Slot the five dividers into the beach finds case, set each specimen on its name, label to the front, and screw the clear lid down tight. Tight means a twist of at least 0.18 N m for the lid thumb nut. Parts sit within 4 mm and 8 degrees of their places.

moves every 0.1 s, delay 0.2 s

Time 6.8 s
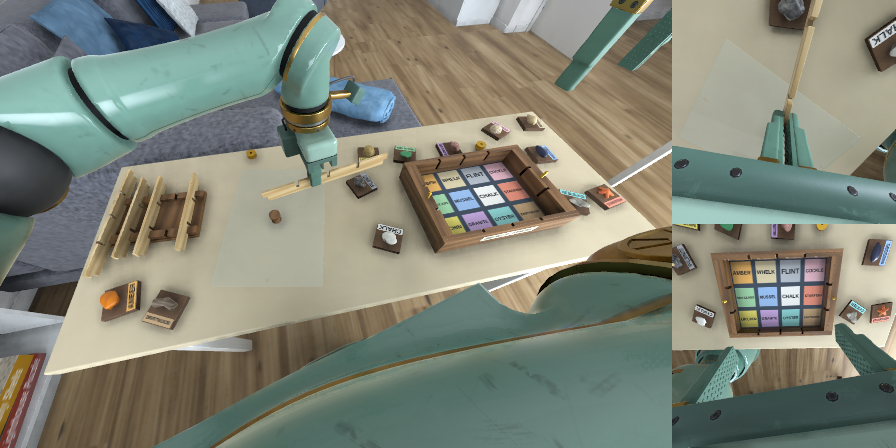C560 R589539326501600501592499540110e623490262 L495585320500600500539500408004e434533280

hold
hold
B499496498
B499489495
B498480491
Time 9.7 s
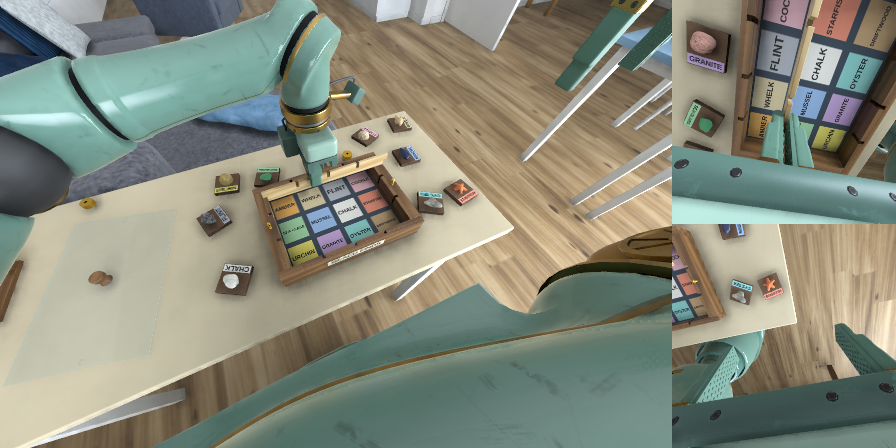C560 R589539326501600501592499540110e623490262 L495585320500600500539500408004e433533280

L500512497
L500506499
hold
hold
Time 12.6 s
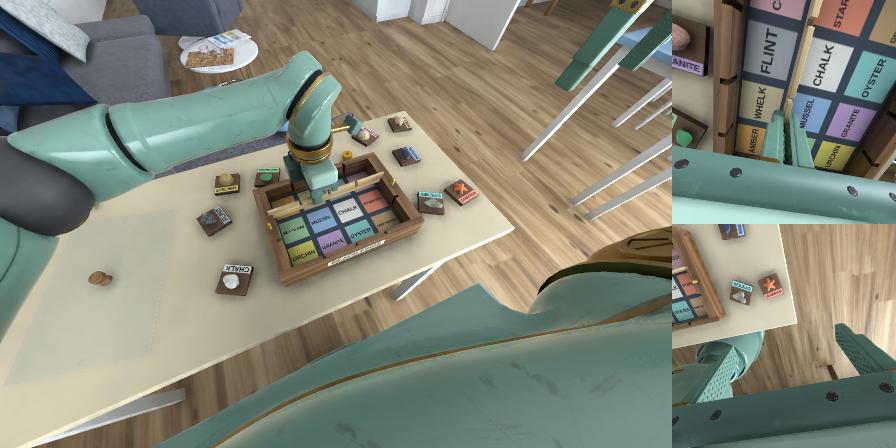C560 R589539326501600501592499540110e623490262 L495597318500600501540501408004e432541280

L500502500
L500503499
hold
L501500499
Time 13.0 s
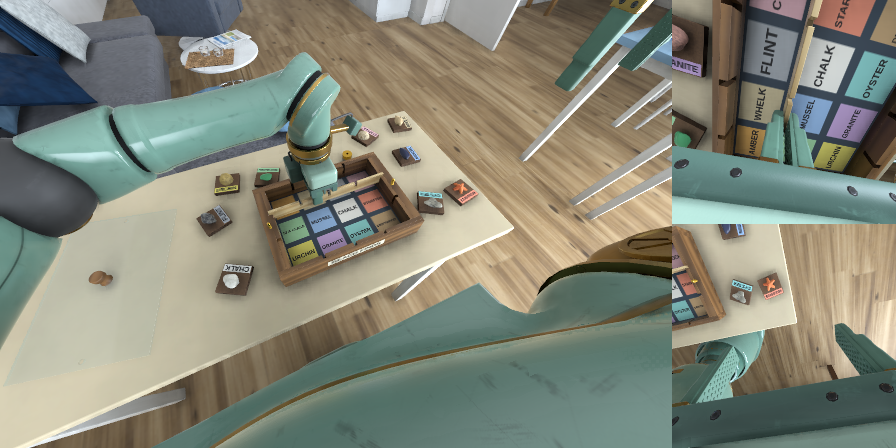C560 R589539326501600501592499540110e623490262 L495598318500600500540500408004e432541280

hold
hold
L501502500
L502504500
L501503499
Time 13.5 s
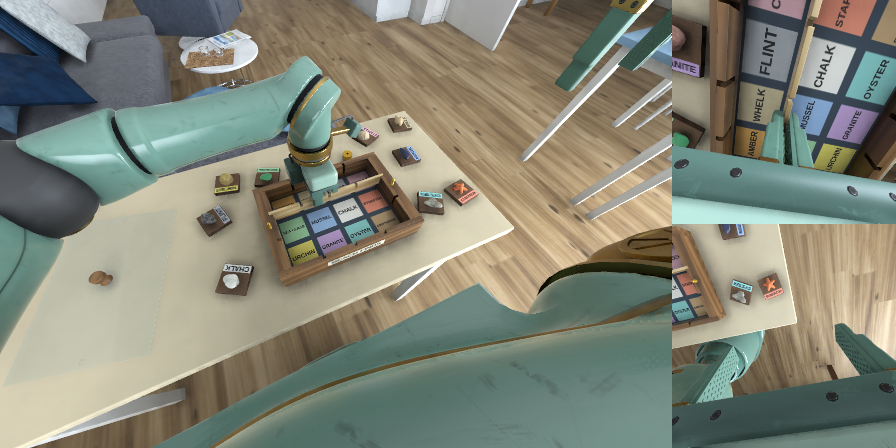C560 R589539326501600501592499540110e623490262 L495598318500600500540500408004e433542280

L499501499
L498501498
L497501498
L499502499
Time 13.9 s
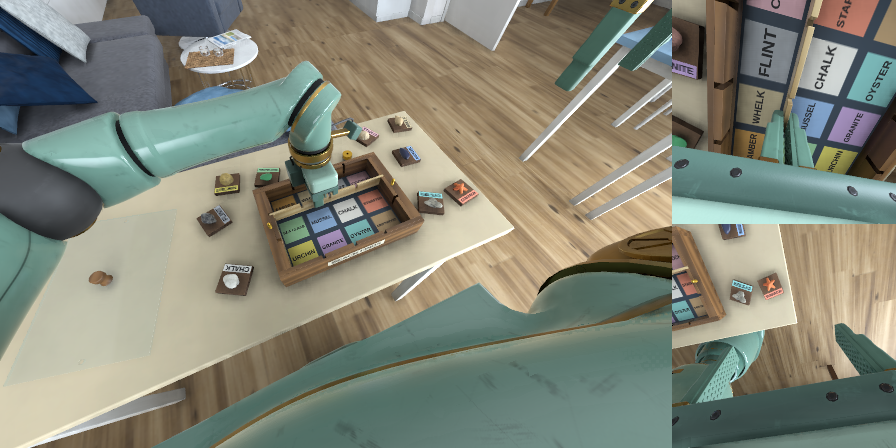C560 R589539326501600501592499540110e623490262 L495600318500600500540500408004e432542280

L501504499
L502504500
L503502500
L500501499
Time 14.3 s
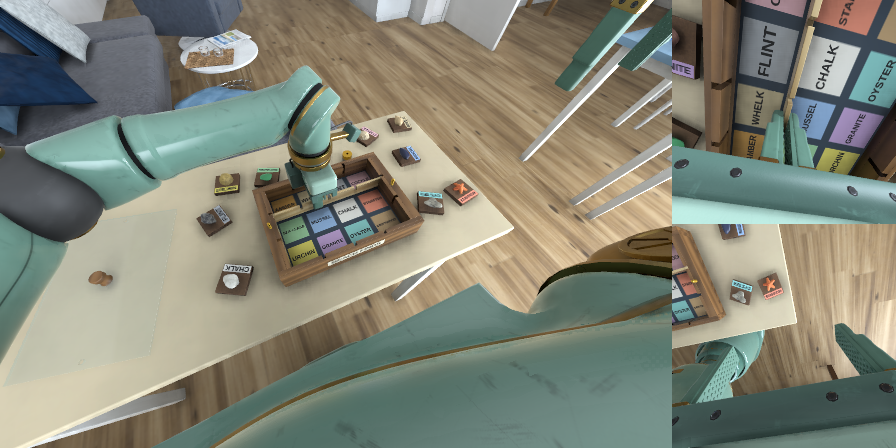C560 R589539326501600501592499540110e623490262 L495601318500600500540500408004e433543280

L497502498
L498504498
L500505499
L501504499
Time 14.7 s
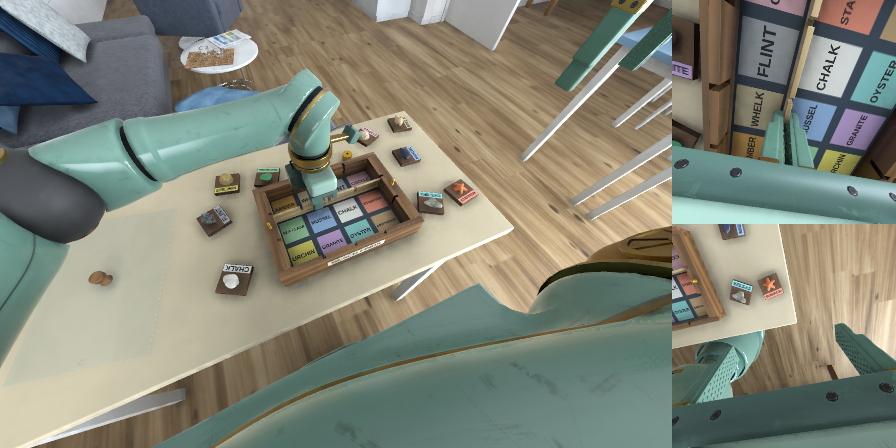C560 R588539326501600501592499540110e623490262 L494602318500600500540500408004e432544279

hold
hold
L500503499499500500518
hold
L500502500500500500500
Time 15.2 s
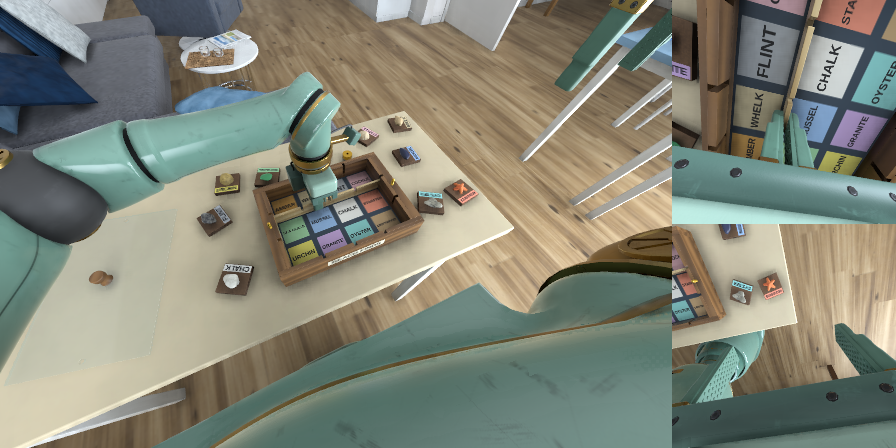C560 R589539326501600501592499540110e623490262 L495602318500600500540500408004e433544280

hold
L500496499
L500483500
L499468500
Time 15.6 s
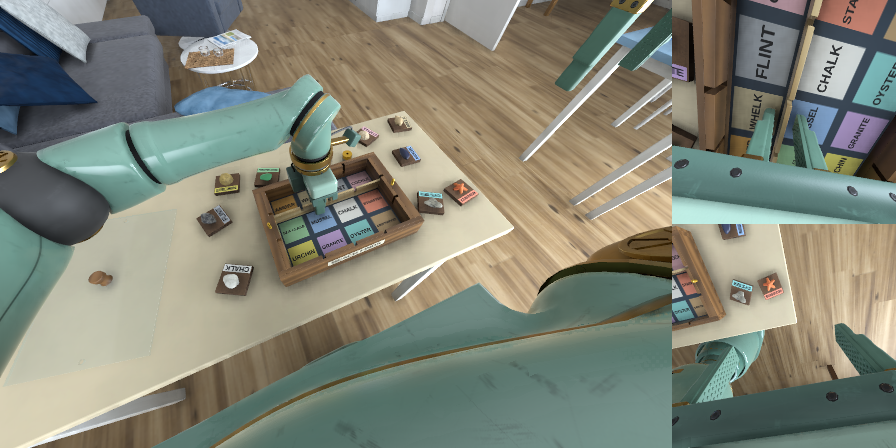C560 R589539326501600501592499540110e623490262 L495603318500600500540500408022e433544280

L494463498500496500500
L486467494500492500508
L468473489500488500500
L451478484500486500500
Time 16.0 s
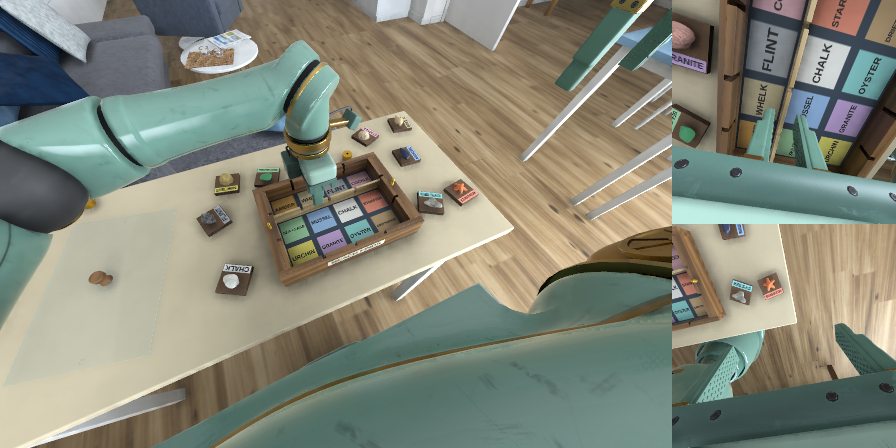C560 R589539326501600501592499540110e623490262 L493591318500600500543500410022e429536279

L440485481500484500500
L437493479499483500500
L435498478499483500500
L435500478499483500500
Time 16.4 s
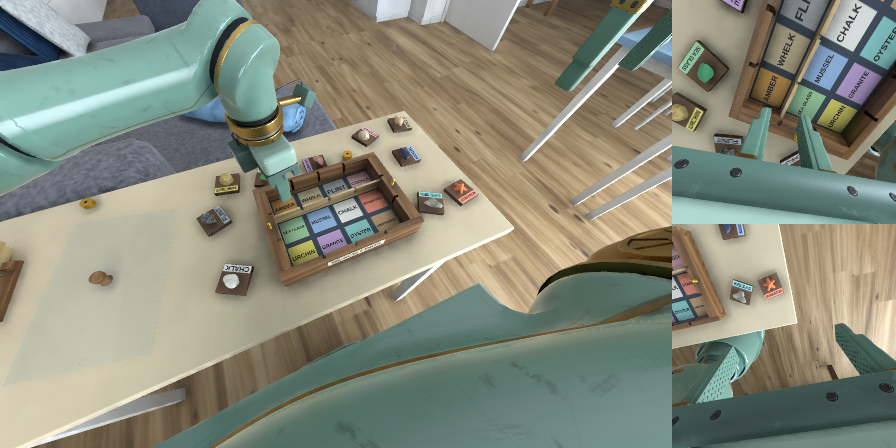C560 R589539326501600501592499540110e623490262 L472583312500600501561501421030e408534270

L435500478499483500500
L435500478499483500500
L435500478499483500500
L435501479499483501500
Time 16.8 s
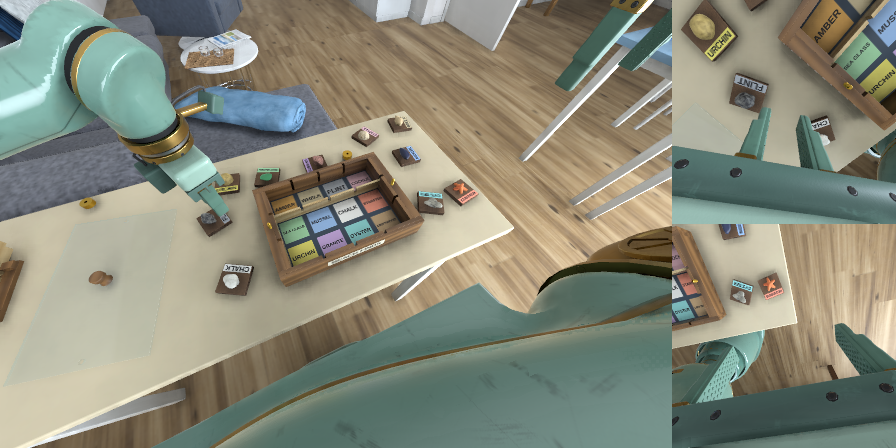C560 R589539326500600501592499540110e623490262 L445583303501600501578500438030e388535252

L435501479499483501500
L435500479499483501500
L435500478500483500500
L435500478500483500500
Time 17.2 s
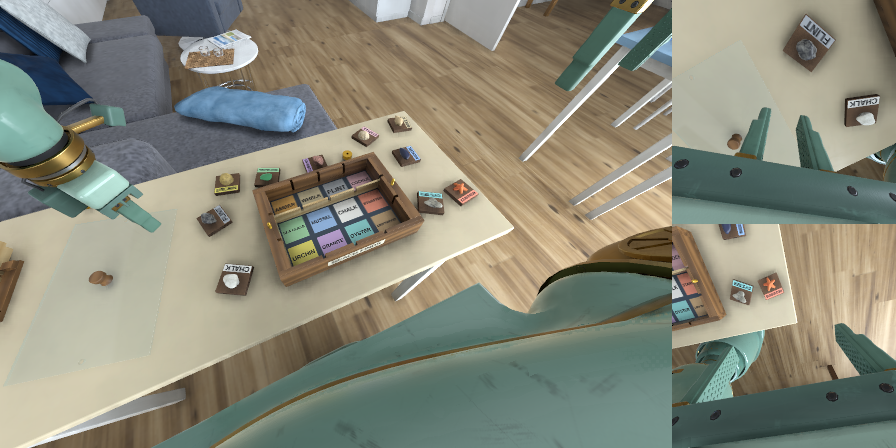C560 R589539326500600501592499540110e623490262 L418583295500600500591500459030e376535232

L435500479499483501500
L434500479499483501500
L434500479500483501500
L434500478500483501500
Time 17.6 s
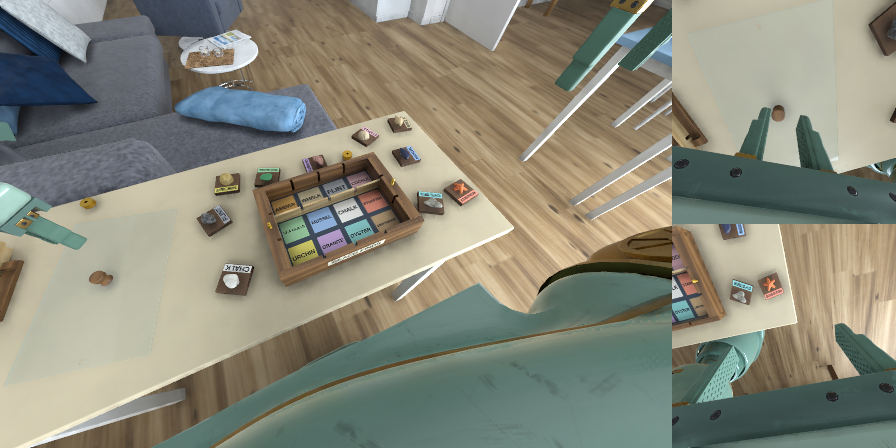C560 R589539326501600501592499540110e623490262 L390583287501600500598499483030e372535214

L435501479500484501500
L435501479500484501500
L435501479500483501500
L438502480499484501500
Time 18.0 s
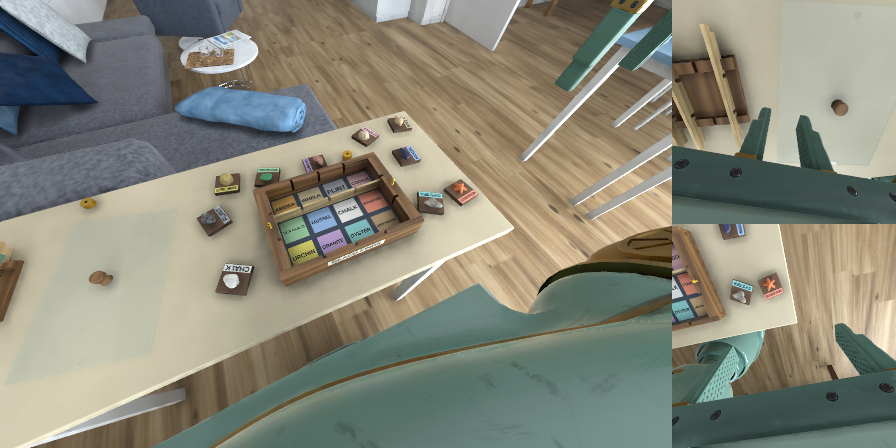C560 R589539326501600501592499540110e623490262 L363583278501600500600499507030e371535205

L447504482499486501500
L457506486500489501500
L469509490500491501500
L479510493500494501500
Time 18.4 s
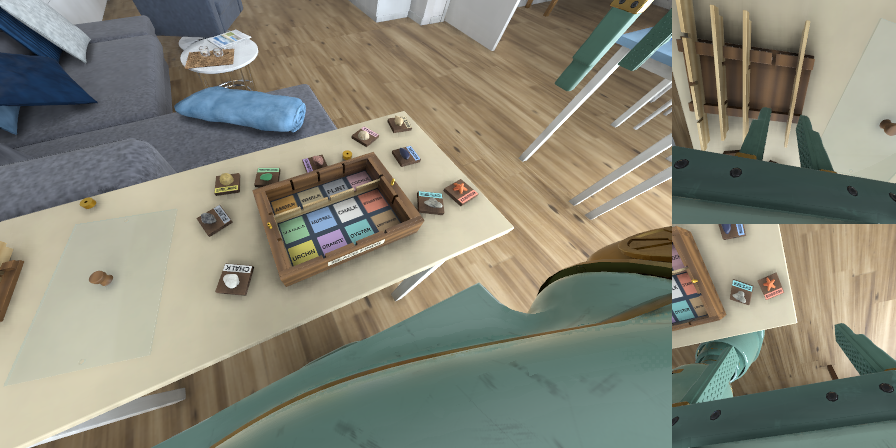C560 R589539326501600501592499540110e623490262 L339584271501600500596499528030e371535206

L489507497500497501500
L496503499
hold
hold
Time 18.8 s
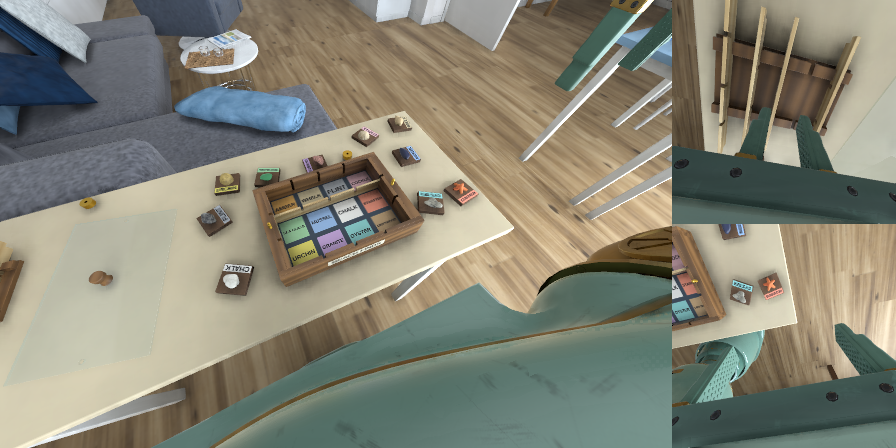C560 R589539326501600501592499540110e623490262 L331587269501600500594499535030e371536207

hold
B498506499
B494517498
B489528496
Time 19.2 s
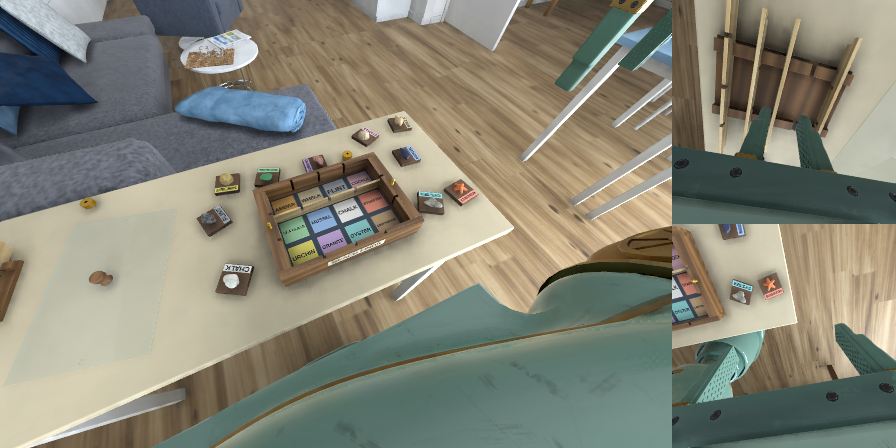C560 R588539326500600501592499540110e622490261 L331587269500600500594500535030e370536207

B487536496
B486539495
B486537495
B488531496
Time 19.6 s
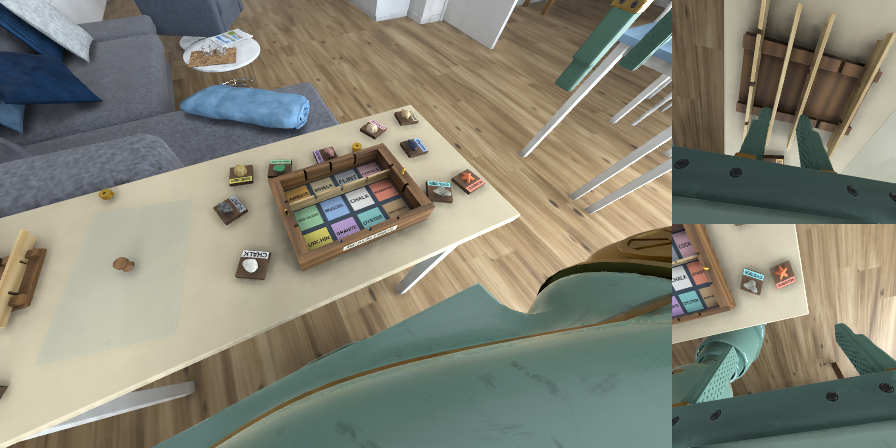C560 R589539326501600501592499540110e623490262 L331587269500600500594500535030e371536207

B492522498
hold
hold
hold
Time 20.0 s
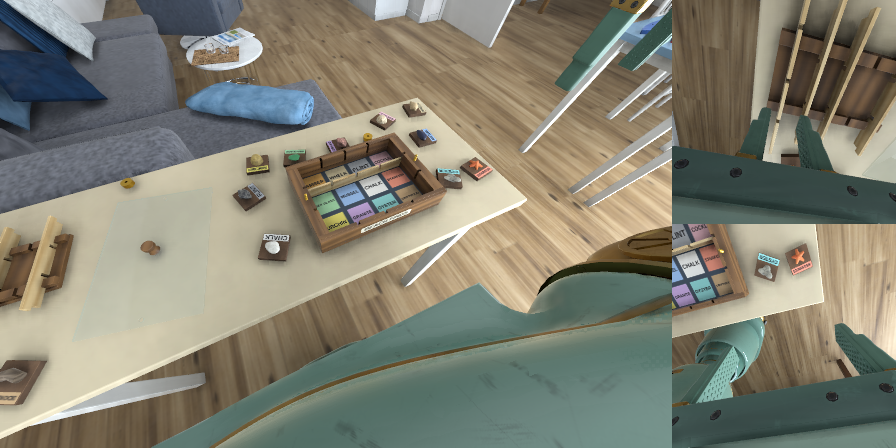C560 R589539326501600501592499540110e624490262 L332588269500600501594499535030e372536208

hold
hold
hold
hold
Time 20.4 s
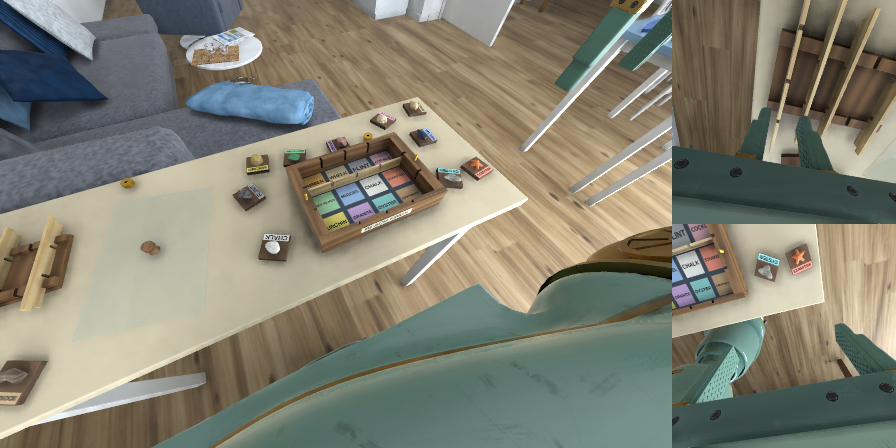C560 R589539326501600501592499540110e623490262 L331588269500600500594500535030e371536207

hold
hold
L499511500
L499522500
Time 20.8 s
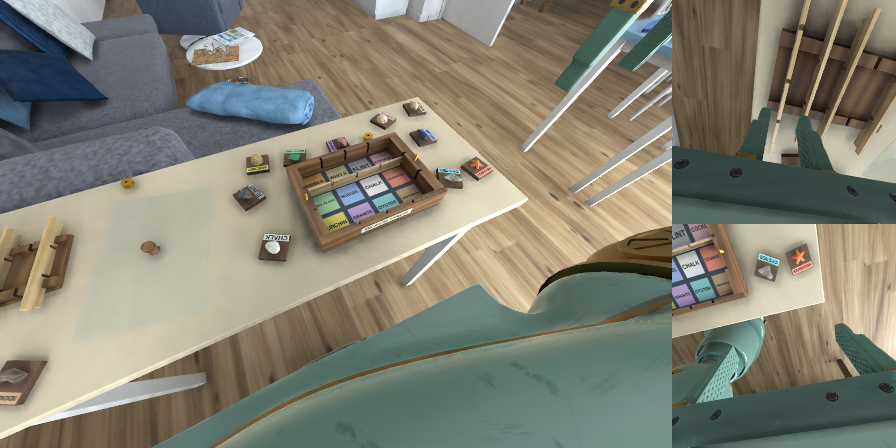C560 R589539326501600501592499540110e623490262 L331587269500600500594500535030e371536207

L499526500499500500500
L499523500
L500519500
L500515500
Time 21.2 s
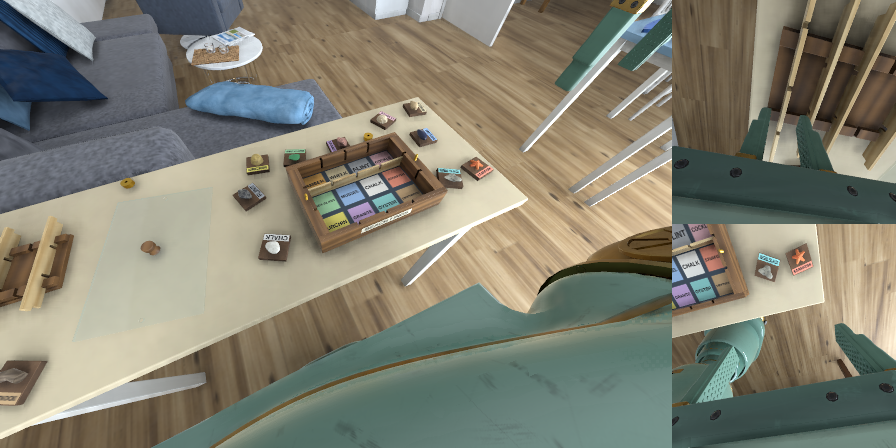C560 R589539326501600501592499540110e623490262 L331597269500600499594500535030e371540208

L500511500
L500508500
L500504500
hold
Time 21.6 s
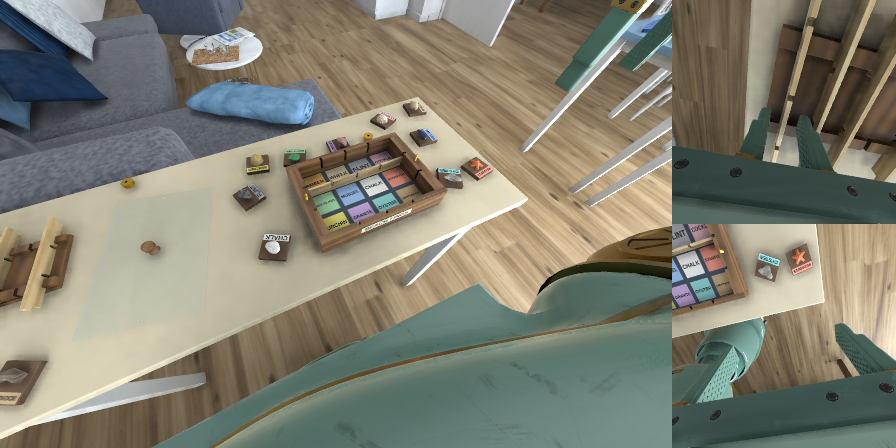C560 R589539326501600501592499540110e623490262 L331603269500600499594500535030e371542209

hold
L500500499500500500470
hold
hold
hold
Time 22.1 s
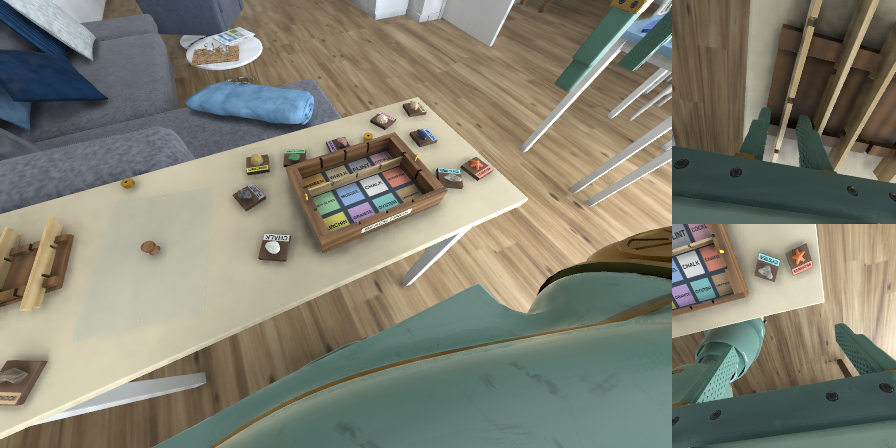C560 R589539326501600501592499540110e623490262 L331603269500600499594500535006e371542209

L500498500
L500494500
L501489500
L501481499
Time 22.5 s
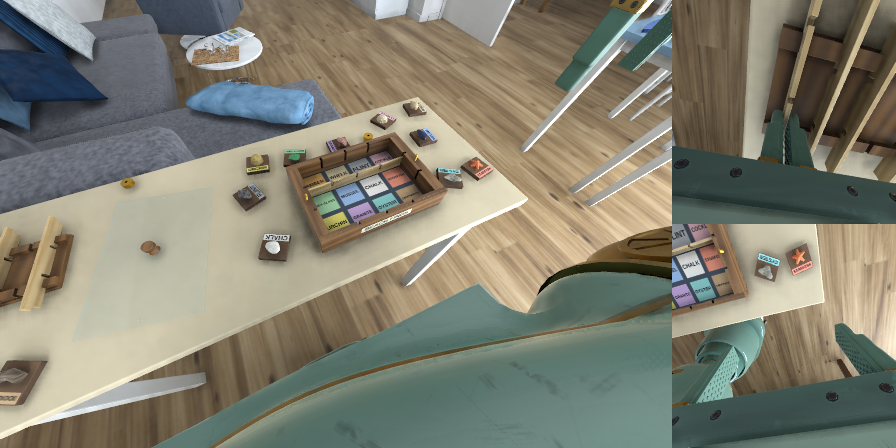C560 R589539326501600501592499540110e623490262 L331602269500600499594500535004e371542209

L500477499
L500483500
hold
hold
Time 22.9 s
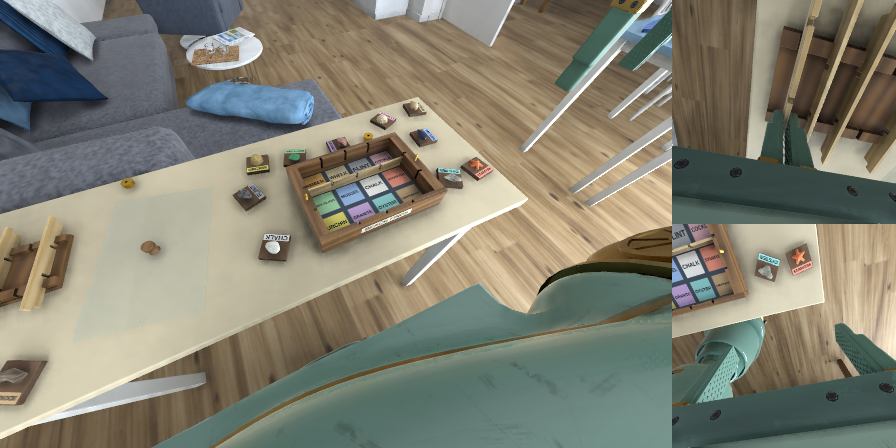C560 R589539326501600501592499540110e623490262 L331595269500600500594500535004e371539208

hold
L501492500
L502484500
L509478501500503500500
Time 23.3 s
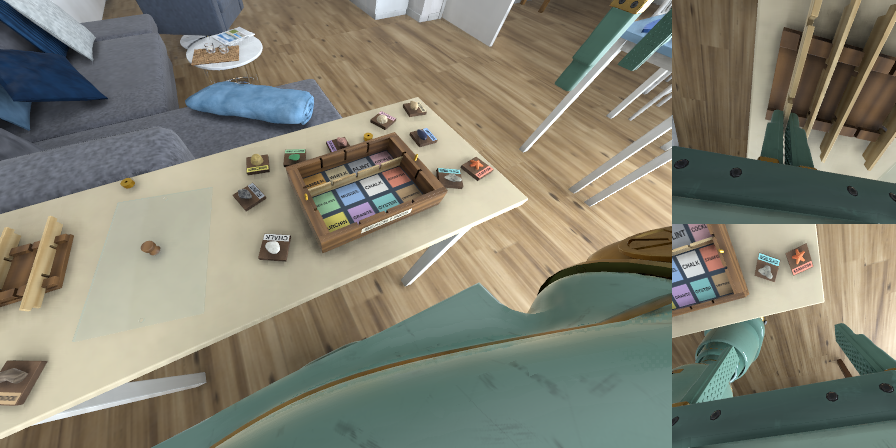C560 R589539326501600501592499540110e623490262 L331594269500600499594500535004e371539208

L521477504500507500500
L539481508500512500500
L553487511500515499500
L563492513500516499500
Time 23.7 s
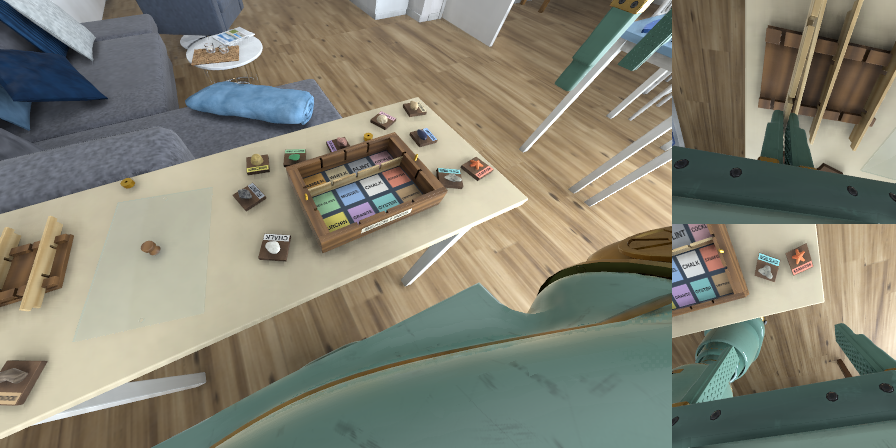C560 R589539326501600501592499540110e623490262 L340585271499600500597501526004e371536205

L566496514500516499500
L568499514500517499500
L568500514500517499500
L568500515500517499500e500499517
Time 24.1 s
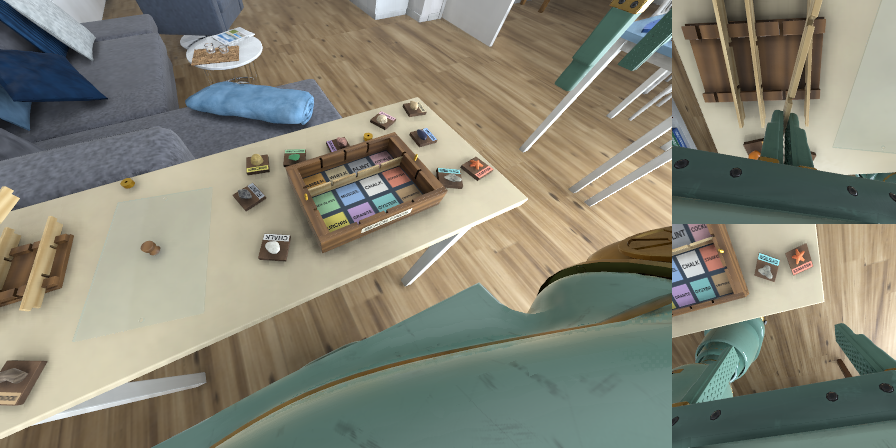C560 R589539326501600501592499540110e623490262 L366583276499600500600501503004e371536204

L567500514500517499500
L568500515500517499500
L567500514500517499500
L568500514500517499500
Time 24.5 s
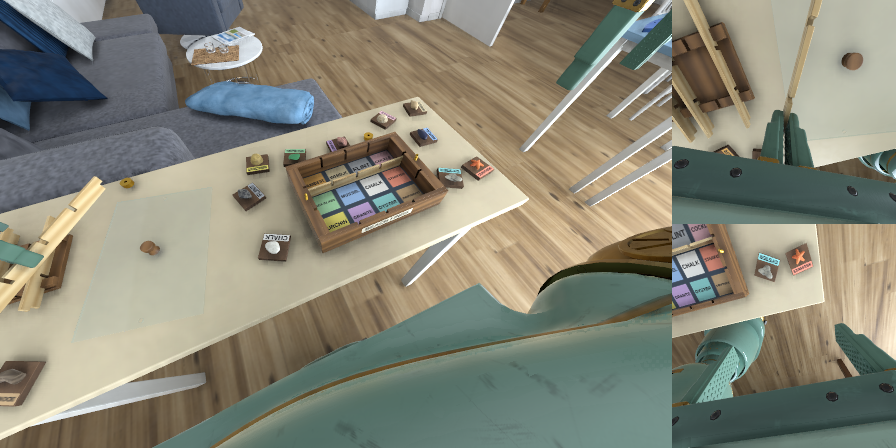C560 R589539326501600501592499540110e623489262 L395582282499600500598501478004e371536213

L568500514500517499500
L568500515500517499500
L568500515500517499500
L567500515500517499500
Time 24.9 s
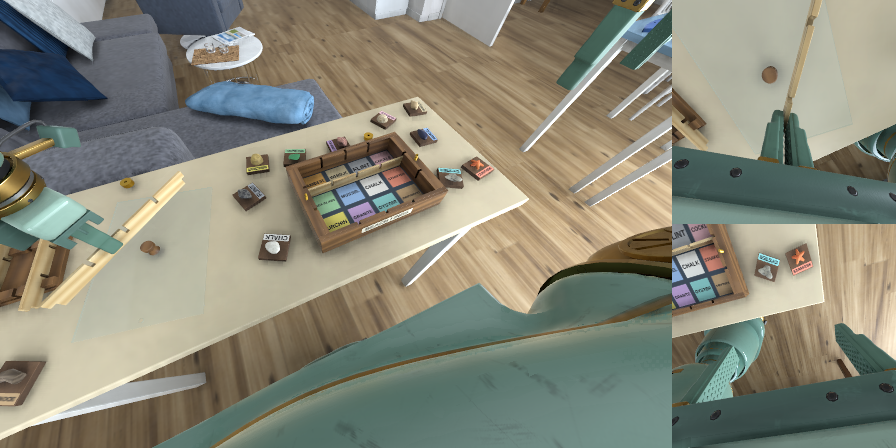C560 R589539326501600501592499540110e623489262 L423582287499600500589501455004e376537232

L568500514500517499500
L568500514500517499500
L568500514500517499500
L568500515500517499500
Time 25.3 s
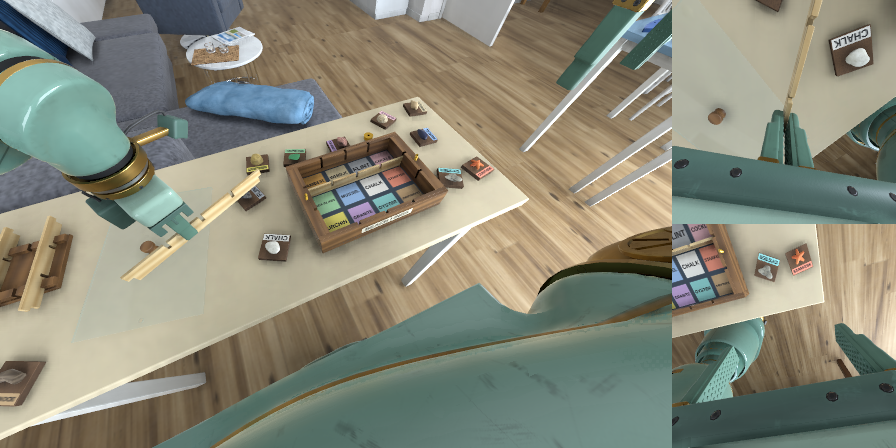C560 R589539326501600501592499540110e623489262 L451582293499600500575501434004e390538255

L568500515500517499500
L566500514501516499500
L564501513501516499500
L555501511501514499500
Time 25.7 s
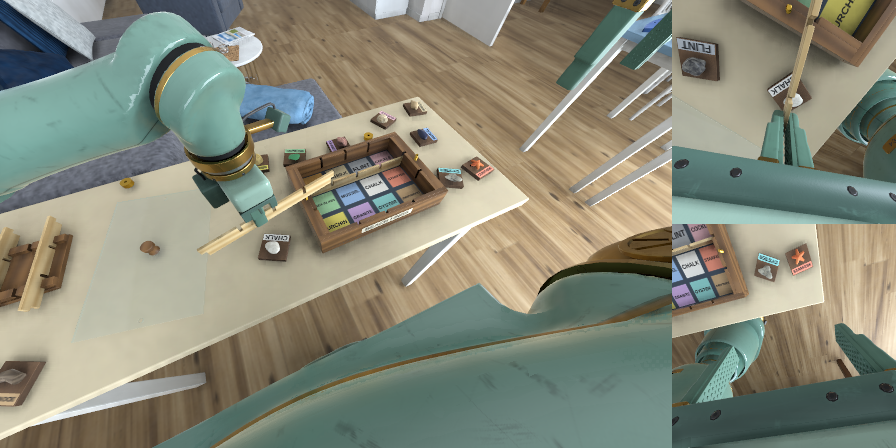C560 R589539326501600501592499540110e623489262 L479582299499600499557500418004e412536272

L545502509500511499500
L534503507500508499500
L525504505501506499500
L514503503501504499500
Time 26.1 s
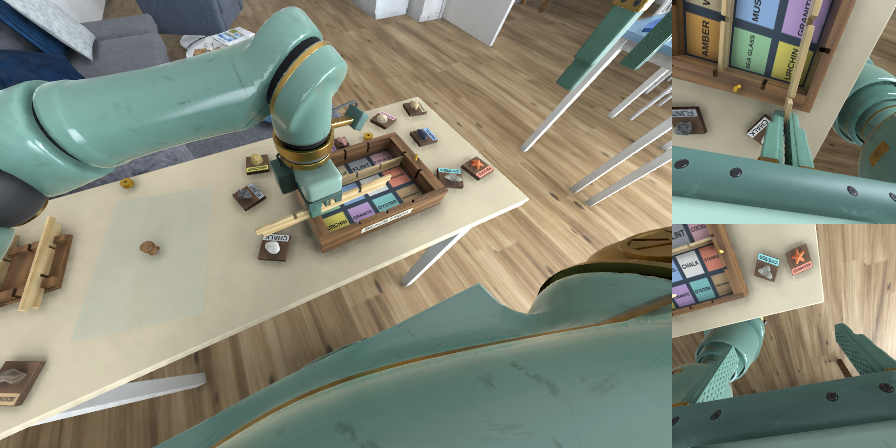C560 R589539326501600501592499540110e623489262 L498583302499600499543500410004e430535279

hold
hold
hold
B502496500
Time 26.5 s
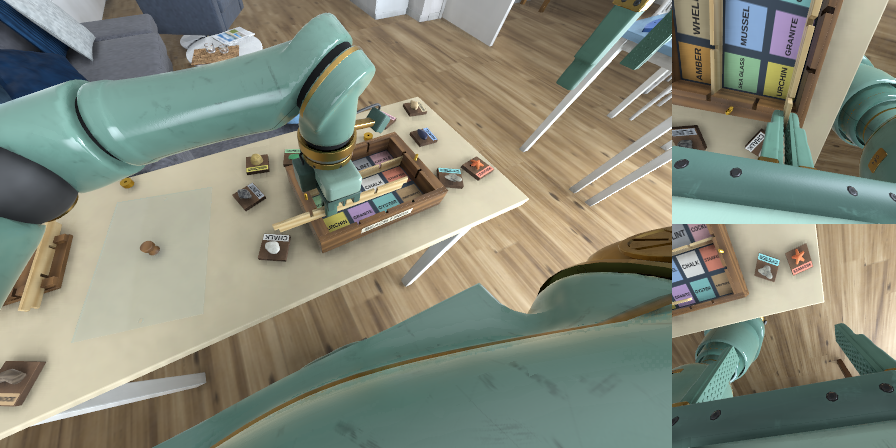C560 R589539326501600501592499540110e623490262 L502584303500600500540500408004e433536280

B506485502
B512470504
B516459505
B518455505
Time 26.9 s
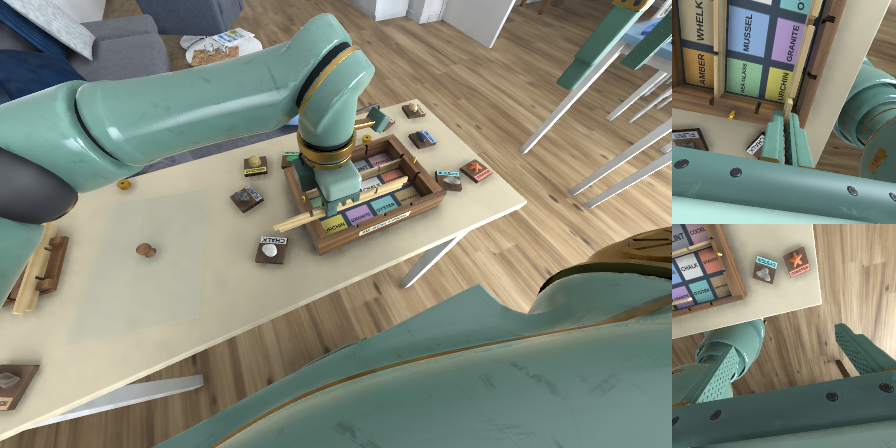C560 R589538326501600501592499539110e623490262 L502584304500600500540500408004e433536281

B516460505
B512470504
hold
hold
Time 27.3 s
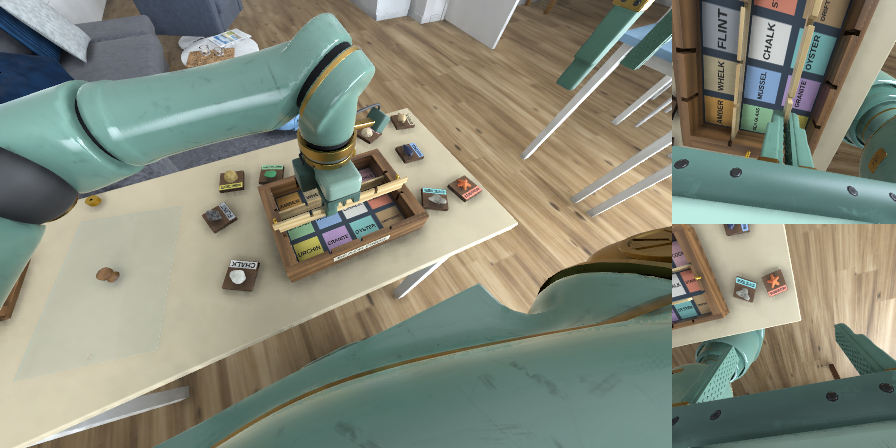C560 R589539326500600501592499540110e622489261 L502584303500600500540500408004e432536279

hold
hold
hold
hold
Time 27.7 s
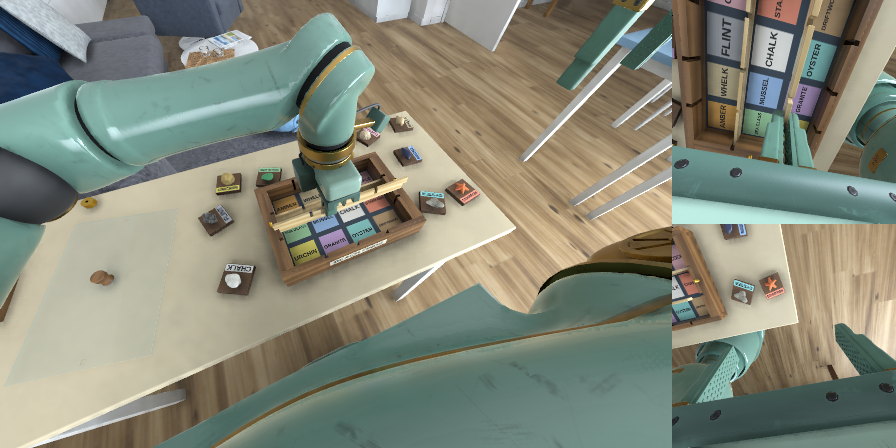C560 R589539326501600501592499540110e623490262 L502584303500600500540500408004e433536280

hold
L499507499
L498514500
L498515500
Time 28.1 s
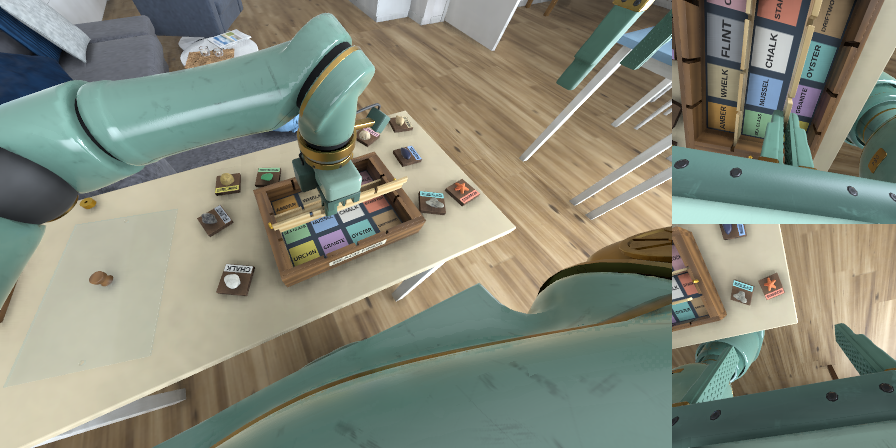C560 R589539326501600501592499540110e623490262 L502585303500600500540500408004e433537280

L499510499
L500506499
hold
hold
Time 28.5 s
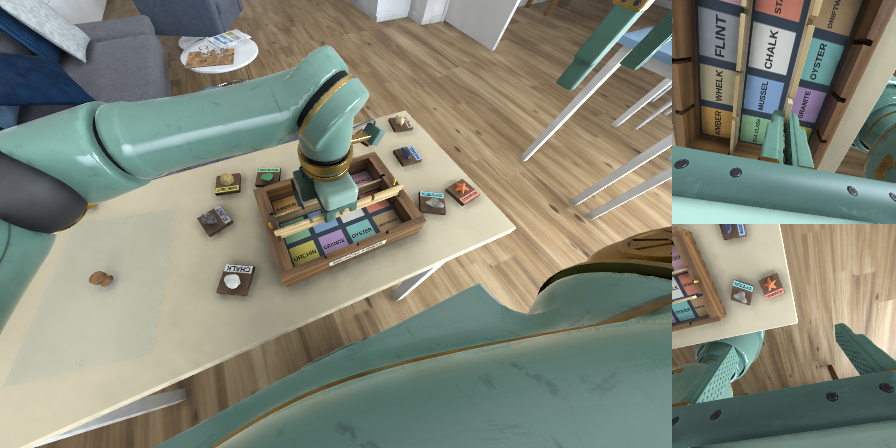C560 R589539326501600501592499540110e623490262 L501590303500600500540500408004e432540280

hold
L500499497499500502500
L501500496499500503500
L501503497499500503500
L501505498
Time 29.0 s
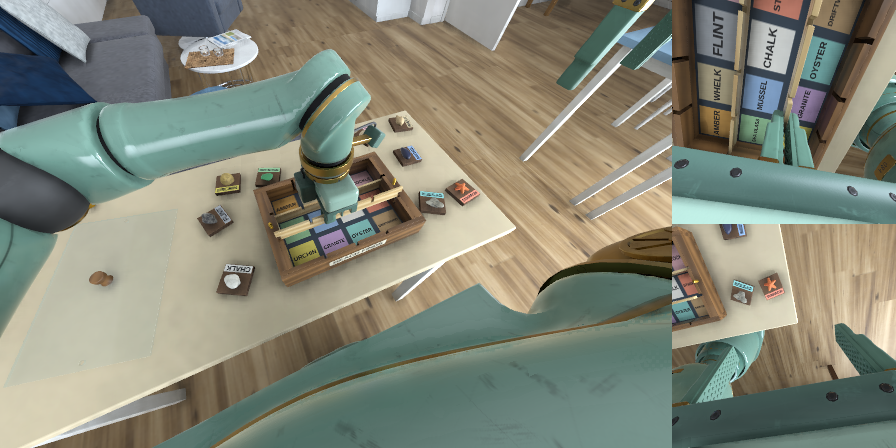C560 R589539326501600501592499540110e623490262 L501591303498600499540500408004e433539280

L502504500
L504502501
L503504501501500498500
L501506501502501496500
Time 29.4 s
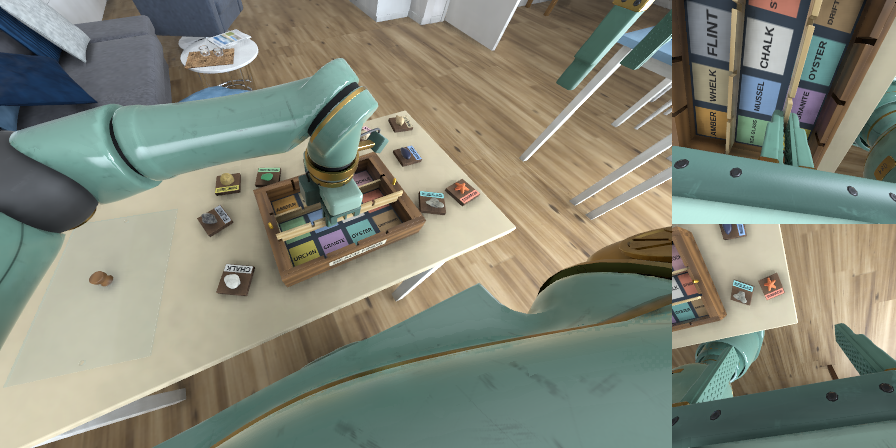C560 R589539326501600501592499540110e623490262 L502592303496600498540500408004e435540280

L500508501
L499508500
L499506501
L499503502
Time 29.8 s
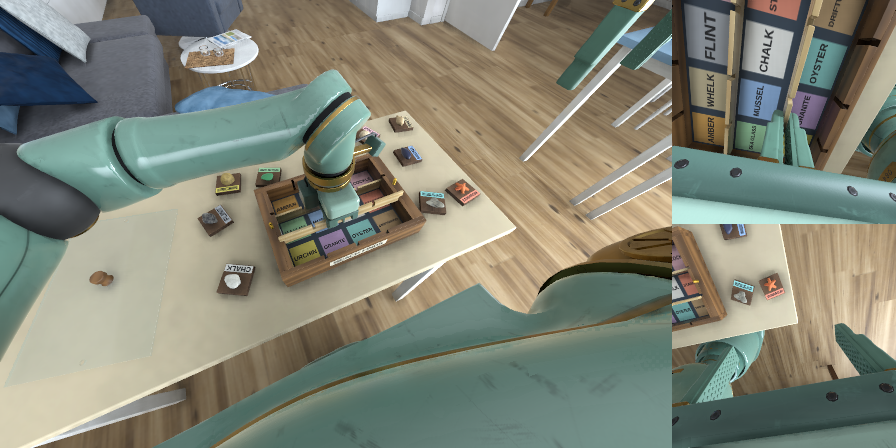C560 R589539326501600501592499540110e623490262 L502595303500600500539500408005e433543280

L498502503
L498503503
L498503503
L498503503
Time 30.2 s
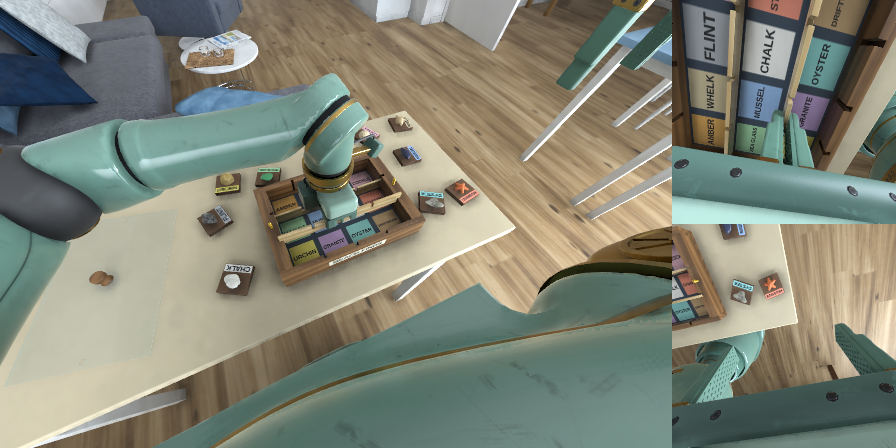C560 R589539326501600501592499540110e623490262 L501596304500600500539500408004e433543280

L499503501
L500501500
L500502499
L501501498
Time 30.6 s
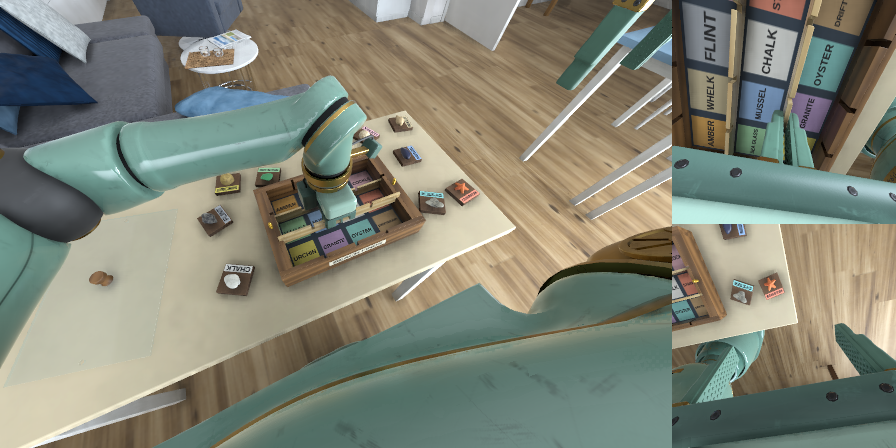C560 R589539326501600501592499540110e623490262 L501597304500600500539500408004e432544280

L500501498
L500502499
L500502500
hold
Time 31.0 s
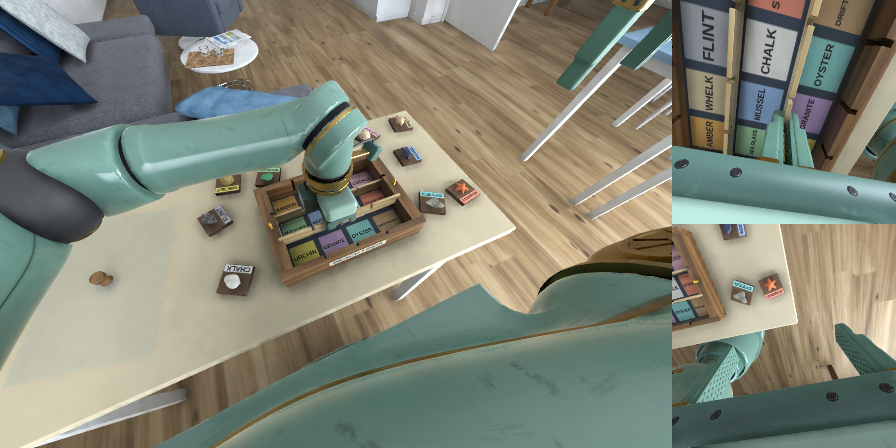C560 R589539326501600501592499540110e623490262 L501598303500600500539500408004e432544280

hold
hold
L498502499
L498504498
L499504499
